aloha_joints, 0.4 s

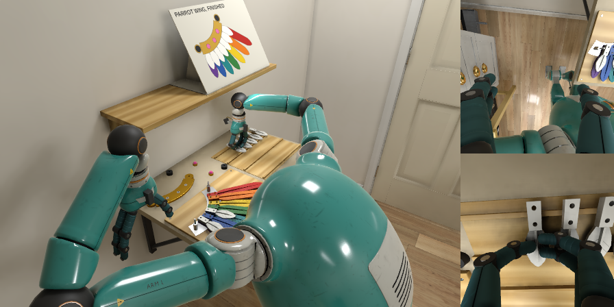R joints 88 92 -53 90 -84 87 -67, 538 -442 13, 3 1 -100, -4 -100 -1, 3, tips 0 -10 129, 12 9 131, -12 10 130. L joints 112 102 -27 130 -44 115 -19, 299 289 235, 0 0 -100, 0 -100 0, 126, tips 0 75 145, 12 -74 147, -12 -74 147. Torso joints 310. Base. Camera -172 605 774, 50 -69 -53, -82 -58 -2
[1.948, 1.782, -0.468, 2.262, -0.761, 2.011, -0.324, 1.00, 0.000, 0.075, 0.145, 0.012, -0.074, 0.147, -0.012, -0.074, 0.147, 1.529, 1.609, -0.926, 1.564, -1.472, 1.526, -1.167, 0.02, 0.000, -0.010, 0.129, 0.012, 0.009, 0.131, -0.012, 0.010, 0.130, 0.310, 0.000, 0.000, 0.000]

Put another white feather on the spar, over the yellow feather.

[1.949, 1.782, -0.468, 2.261, -0.761, 2.012, -0.323, 1.00, 0.000, 0.075, 0.145, 0.012, -0.074, 0.147, -0.012, -0.074, 0.147, 1.533, 1.611, -0.923, 1.563, -1.470, 1.530, -1.167, 0.00, 0.000, -0.008, 0.128, 0.012, 0.006, 0.129, -0.012, 0.007, 0.129, 0.310, 0.000, 0.000, 0.000]
